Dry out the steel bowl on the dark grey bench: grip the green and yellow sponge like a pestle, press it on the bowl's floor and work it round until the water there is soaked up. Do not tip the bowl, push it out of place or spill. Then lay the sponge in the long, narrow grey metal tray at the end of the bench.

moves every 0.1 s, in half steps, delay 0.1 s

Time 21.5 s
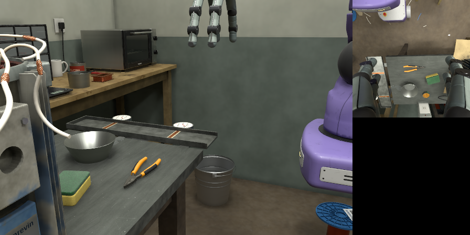C516 R518506410500600500460500408126t518426647i518574647m482574647r482426647e597430431

hold
R486510501500502500500t500506500i500494500m500494500r500506500
R463524501498504499500t500512500i500489500m500489500r500511500
R440538502493516496500t500511500i500489500m500489500r500511500
R424548502488530493500t500509499i500490499m500490499r500511499
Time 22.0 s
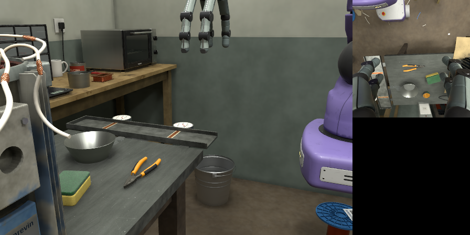C516 R513510410501600499458499409114t518435647i518565647m482565647r482435647e593431430

R418554501484540492500t500506500i500489500m500489500r500511500
R420556501482546491500t500505500i500496500m500496500r500504500
R422554501481548490500t500505500i500495500m500495500r500505500
R422554501481548490500t500500501i500495500m500495500r500505500
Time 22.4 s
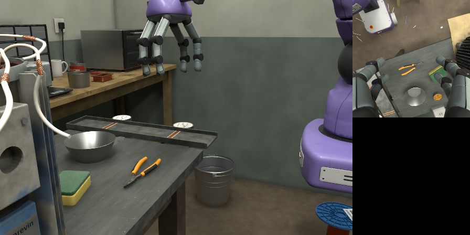C516 R495522410506599486431494428096t518443647i518556647m482556647r482445647e573436428

R420554501481550490500t500509501i500477499m500477499r500523499
R423554500480550491500t500501500i500499500m500499500r500501500
R427556502480548491500t500503499i500498500m500498500r500501500
R428558500481548490500t500499499i500510500m500510500r500490500
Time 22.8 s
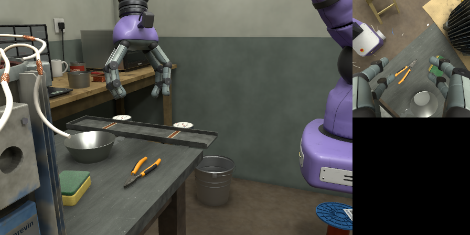C516 R478534409506595469409492459080t518448647i518545647m482545647r482456647e555446429

R427560497481550490500
R427562497480550491500
R428564500483544493500
R426566503488536493500
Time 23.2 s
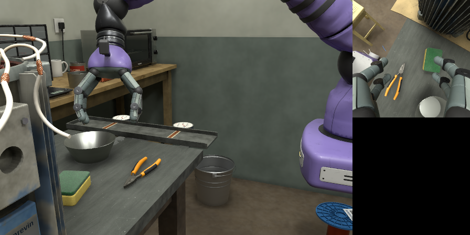C516 R462547409499589455400497496087t518448647i518551647m482551647r482449647e540459432

R434564501490522497500
R444560499496510500500
R457550500
R466540500
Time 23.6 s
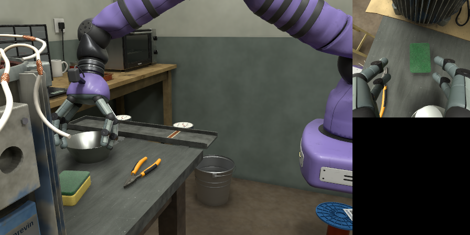C516 R448561409495587451401501510087t518448647i518552647m482552647r482449647e529474435

R479526500499500502500
hold
hold
hold
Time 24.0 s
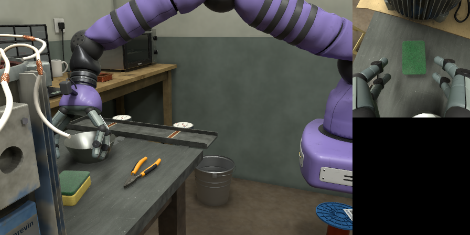C516 R444566409495587450401500510087t518448647i518552647m482552647r482449647e524482435

R498504499
R496522495
R490544493e485530490
R491552491
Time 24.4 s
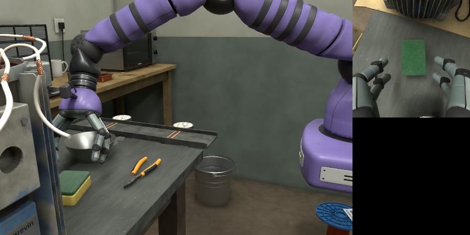C516 R443569408495587450401500510087t518448647i518552647m482552647r482449647e524483435

R494548490
R498538492
R498528495
R500514496
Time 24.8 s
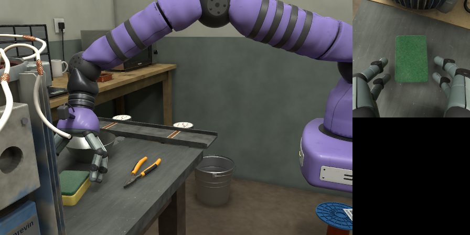C516 R442579406495587450400500510087t518448647i518552647m482552647r482449647e521490433

R501504498
hold
hold
Rt500508500i500495500m500495500r500505500
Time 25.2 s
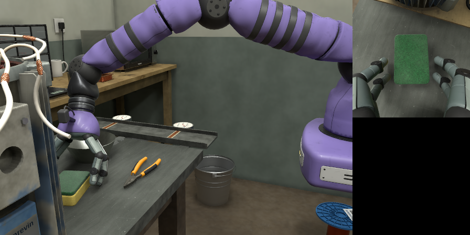C516 R442580406495587450401500510087t518448647i518552647m482552647r482449647e520491433

Rt500514500i500489500m500489500r500511500
Ri500488500m500488500r500512500
Ri500488500m500488500r500512500
Ri500490500m500488500r500512500
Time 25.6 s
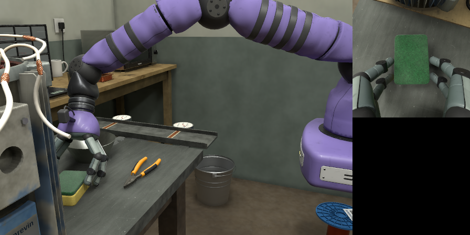C516 R442580406495587450401500510064t518461647i518542647m482543647r482457647e520491433

Rt500503500i500495500m500495500r500505500
Rt500504500i500495500m500495500r500505500
Rt500505500m500495500r500505500
hold
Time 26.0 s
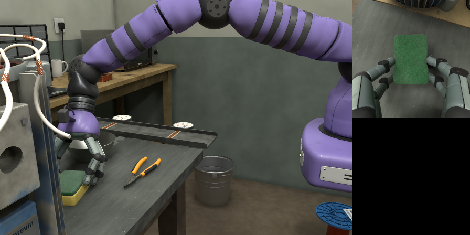C516 R442580406495587450401500510056t518463647i518536647m482538647r482462647e520491433

hold
Rt500511497i500484496m500484497r500516497
R499490502t500521494i500469491m500470492r500530492
R500472504t500525493i500465488m500465489r500535489
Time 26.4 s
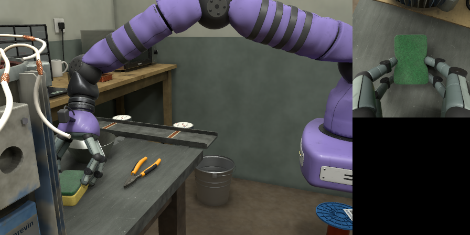C516 R442580406495587450401500510045t518469646i518530646m482531646r482468646e520491433

R501444512502500501500t500517496i500477493m500478493r500522494
R502424517506498501500t500509499i500489498m500491498r500510498
R502420522518492505500t500501501i500500502m500502502r500499502
R501426523534482509500t500500501i500501502m500503502r500498502
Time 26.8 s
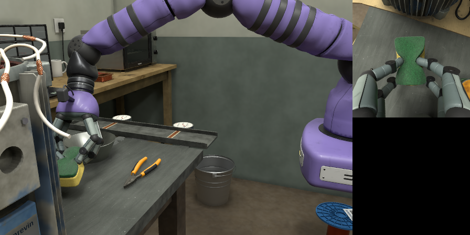C516 R442567409494588454400498509024t518478645i518519644m482519644r482480644e523485433

R501434523546478511500t500502500
R499442527552476514500i500495499
R498450533553474515500i500495498
R497458539554474513500t500504499m500497499r500504499
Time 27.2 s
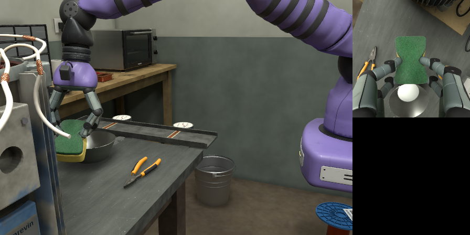C516 R442554416491598485401489490033t518475647i518524647m482526646r482473647e528475424

R499468545554476513500t500503500i500496499m500497500r500503499
R499478549553476515500m500497500
R501488553553474515500i500496499r500503499
R500494555553474515500t500503499i500496499m500496499e531488442
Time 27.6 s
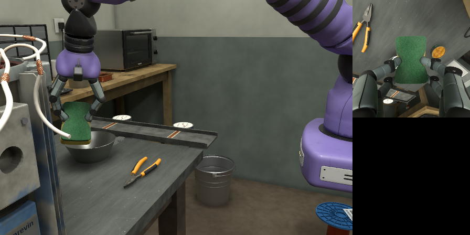C516 R441547427479596521407487466036t518474647i518526647m482528647r482471647e534469414

R501500557553476515500
R501504562554476513500m500496499
R501510562548478512500
R499518556536484510500
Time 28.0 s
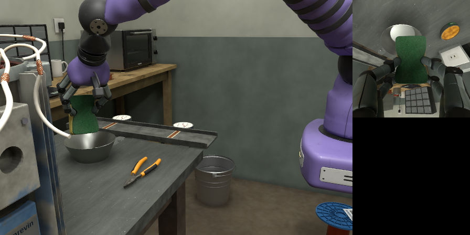C516 R441547441464579550416495446038t518473647i518527647m482529647r482471647e540468402

R500522547521490507500
R500520538510496503500
R498514524504498500500i500495499r500504499
hold
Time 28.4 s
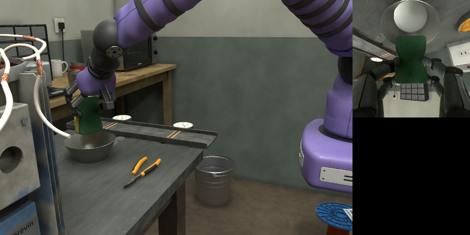C516 R440551451457570558420500441038t518473647i518527647m482529647r482470647e540471397

hold
R502500501
R502500501
R500510500
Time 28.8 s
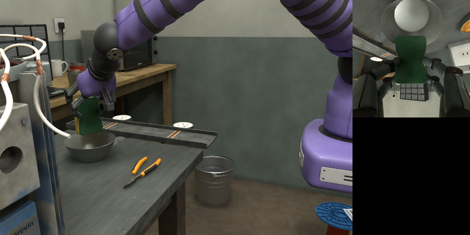C516 R440551451457569558420500440038t518473647i518527647m482529647r482470647e540471397

R500528500
R499544502
R500550500
R500546500
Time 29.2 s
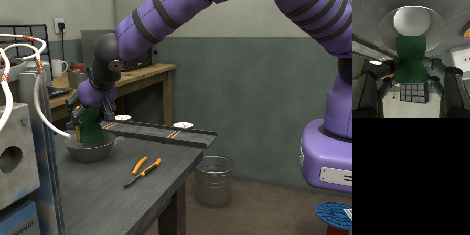C516 R440558452457569558420500440038t518473647i518527647m482529647r482470647e538475396

R500540500
R500528500
R496512500
R496504495
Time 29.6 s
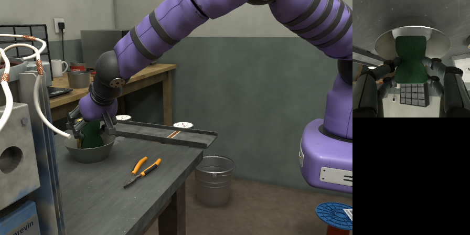C516 R440566451457569558420500440038t518473647i518527647m482529647r482470647e535480394

R500504491
R508504489
R513504493
R513504500
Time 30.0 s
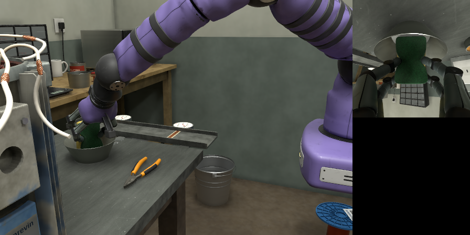C516 R440567450457569558420500440038t518473647i518527647m482529647r482470647e535481393

R511504508
R503504515
R493504521
R485504519
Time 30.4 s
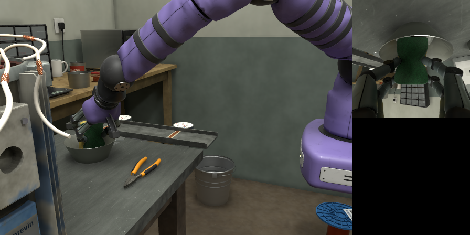C516 R441568452457569558420500440038t518473647i518527647m482529647r482470647e536480393

R481504510
R482502500
R487502486
R500502479
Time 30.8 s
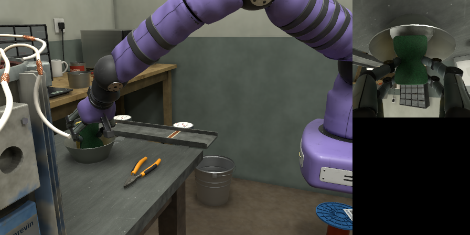C516 R438568453457570558420500440038t518473647i518527647m482529647r482470647e533482396

R510502476
R517500482
R519500490
R518500500
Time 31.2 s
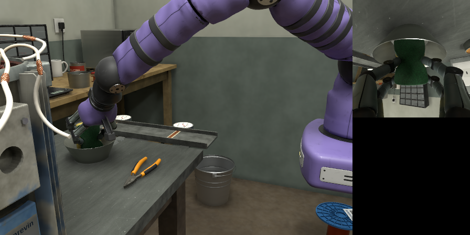C516 R440568449457569558420500440038t518473647i518527647m482529647r482470647e535482393

R512500511
R503500520
R491502525
R483502518
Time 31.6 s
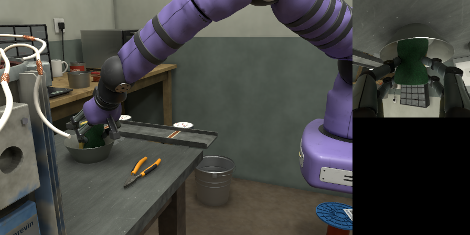C516 R442568452457569558420500440038t518473647i518527647m482529647r482470647e536480393

R479502509
R483500498
R489502487
R498502478
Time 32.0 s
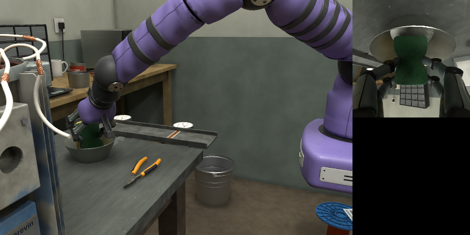C516 R438568453457570558420500440038t518473647i518527647m482529647r482470647e533482396

R509502475
R515500481
R517500489
R516500500
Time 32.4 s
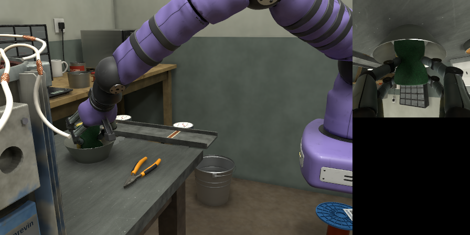C516 R440568449457569558420500440038t518473647i518527647m482529647r482470647e535482393

R512500511
R502502522
R491502525
R483500518
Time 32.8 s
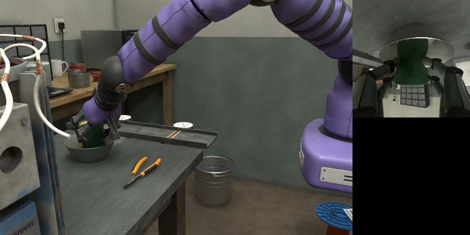C516 R442568452457569558420500440038t518473647i518528647m482529647r482470647e536481393

R479500509
R480500499
R487500486
R499500477
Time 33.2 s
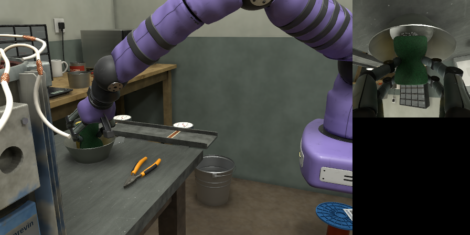C516 R438568453457570558420500440038t518473647i518527647m482529647r482470647e533482396

R510500473
R516500479
R520500488
R520502501
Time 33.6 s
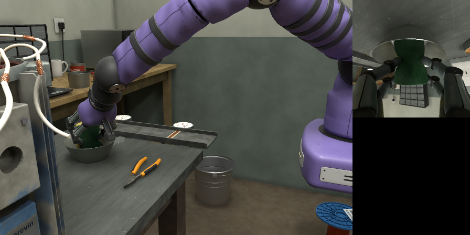C516 R440568449457569558420500440038t518473647i518527647m482529647r482470647e535482393

R514502512
R500502521
R490502524
R482502520
